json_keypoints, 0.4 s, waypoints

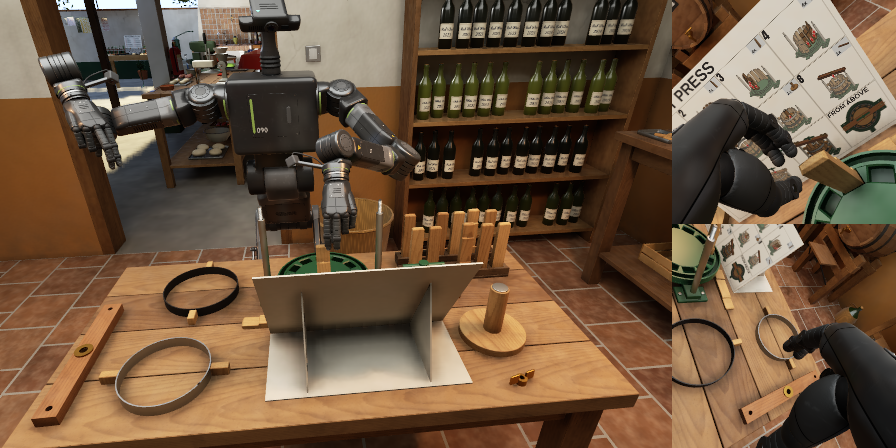R 410 -392 381, 0 0 -100, 77 64 0, 96, tips 15 -12 123, 23 106 124, 6 106 125, -10 40 66, -21 39 60. L 586 140 208, 3 0 -100, -100 4 -3, 17, tips 14 -32 124, 24 -64 125, 6 -64 125, -10 -42 57, -22 -41 52. Base. Camera 1398 84 664, -89 7 -45, 9 100 -2
{"right": {"points": [410.6, -392.3, 501.2, 365.7, -429.2, 381.2, 454.6, -354.7, 381.2], "thumb": [15.1, -12.3, 123.0], "index": [23.2, 105.6, 124.3], "middle": [6.1, 106.2, 125.3], "ring": [-10.0, 40.1, 66.1], "little": [-21.3, 39.3, 59.9]}, "left": {"points": [582.3, 140.7, 328.3, 567.1, 140.9, 207.9, 604.2, 139.4, 208.9], "thumb": [14.5, -32.1, 124.3], "index": [23.7, -64.5, 124.8], "middle": [5.5, -63.9, 125.4], "ring": [-10.2, -42.2, 56.7], "little": [-21.8, -41.5, 51.7]}, "base": [0.0, 0.0, 0.000]}

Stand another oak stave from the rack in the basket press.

{"right": {"points": [410.2, -391.4, 501.4, 365.4, -428.4, 381.4, 454.4, -354.0, 381.4], "thumb": [14.9, -11.9, 123.1], "index": [23.1, 105.7, 124.2], "middle": [6.2, 106.3, 125.3], "ring": [-10.1, 40.7, 65.9], "little": [-21.5, 39.0, 60.2]}, "left": {"points": [575.5, 234.3, 353.7, 555.4, 235.3, 233.4, 599.5, 234.1, 234.1], "thumb": [14.5, -27.1, 124.3], "index": [23.7, -66.5, 125.8], "middle": [6.5, -65.9, 125.4], "ring": [-10.1, -41.1, 63.4], "little": [-21.8, -40.5, 55.7]}, "base": [-0.1, 0.0, 0.000]}
